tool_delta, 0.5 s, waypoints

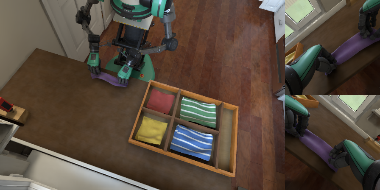R -230 1003 712, 12 98 -14, -13 -13 -98, 7, tips 15 36 124, 21 57 126, 4 58 125, -13 58 122, -28 59 109. L -82 1016 655, -18 98 -3, 46 11 88, 0, tips 16 -35 125, 22 -49 125, 4 -51 124, -12 -48 121, -27 -49 110. Base. Camera 1764, 6 88 47, 100 -7 0

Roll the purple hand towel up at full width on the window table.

R497513509506501500493t499507500i500492500m500491500r500492500l501492500 L499500504500500500499t501478492i498510496m500503499r500500500l500500500 B500500500
